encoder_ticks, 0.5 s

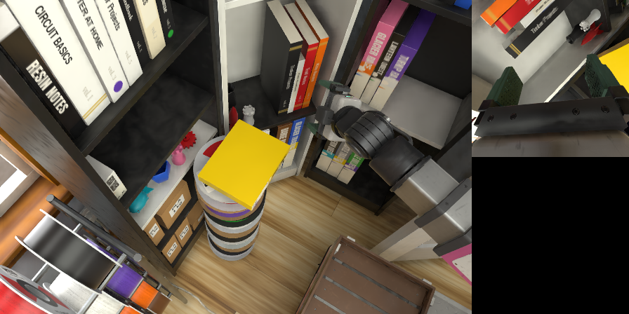R joints 20 91 35 46 -24 -38 -38, 643 -305 826, 66 -51 -56, -16 62 -76, 94. Camera 548 228 1534, 24 -39 -89, -85 -53 0
2276,3081,35,46,1776,1611,1620,94

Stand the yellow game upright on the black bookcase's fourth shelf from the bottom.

2275,2970,16,26,1685,1904,1575,94
